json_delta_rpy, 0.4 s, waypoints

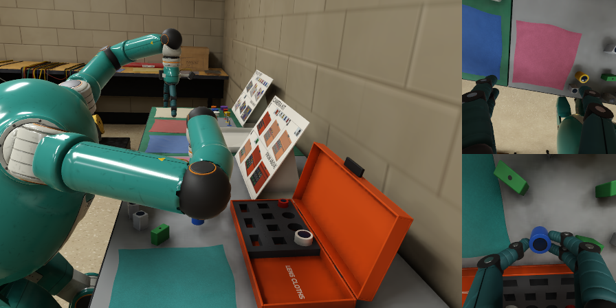R 416 -129 67, -1 0 -100, 14 99 0, 26, tips 0 -22 145, 12 22 146, -12 21 147. L 401 328 231, -1 0 -100, 0 -100 0, 126, tips 0 75 145, 12 -74 147, -12 -74 147. Base. Camera 250 -939 518, 27 90 -34, 96 -27 5

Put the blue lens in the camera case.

{"right": {"position": {"x": 30.2, "y": -1.2, "z": 30.7}, "rotation": {"roll": 0.0, "pitch": 0.0, "yaw": 0.5}, "grip": 0.10, "thumb": {"thumb_x": 0.0, "thumb_y": 7.6, "thumb_z": -2.2}, "index": {"index_x": 0.0, "index_y": -5.9, "index_z": -1.8}, "middle": {"middle_x": 0.0, "middle_y": -5.8, "middle_z": -1.9}}, "left": {"position": {"x": 0.2, "y": 0.0, "z": 0.0}, "rotation": {"roll": -0.1, "pitch": -0.5, "yaw": 0.0}}, "base": {"forward": 0.2, "left": -0.5, "turn_left": 0.0}}
